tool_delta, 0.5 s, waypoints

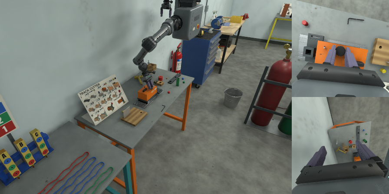R 216 437 2211, 0 100 0, 84 0 -55, 94. L 35 932 1517, 34 92 -22, -54 0 -84, 30. Base. Camera 1079, -1 57 82, 100 1 0

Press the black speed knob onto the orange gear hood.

R500500500 L497500508499500501470 B500500500
